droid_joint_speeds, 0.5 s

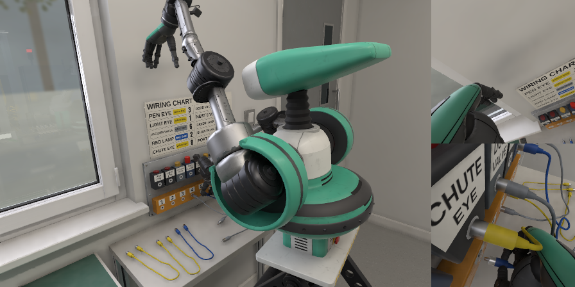R joints 98 35 -124 90 -112 75 -3, 546 -236 80, 42 15 -89, -23 -94 -26, 1, tips 16 34 107, 19 57 108, 6 45 62, -10 43 56, -22 41 51. L joints 142 -15 -83 11 -92 100 -153, 515 -19 690, 3 0 -100, -100 0 -3, 96, tips 15 12 123, 21 -106 124, 4 -106 125, -13 -107 122, -28 -104 102. Torso joints 319. Base. Camera -227 649 666, 60 -75 -27, -79 -61 -5

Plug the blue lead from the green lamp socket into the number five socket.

[-0.01, -0.02, 0.01, -0.06, 0.02, -0.01, -0.04, 1.00, 0.000, 0.000, 0.000, 0.000, 0.000, 0.000, 0.000, 0.000, 0.000, 0.000, 0.000, 0.000, 0.000, 0.000, 0.000, 0.00, 0.00, 0.00, 0.00, 0.00, 0.00, 0.00, 0.00, 0.000, 0.000, 0.000, 0.000, 0.000, 0.000, 0.000, 0.000, 0.000, 0.000, 0.000, 0.000, 0.000, 0.000, 0.000, 0.000, 0.000, 0.000, 0.000]
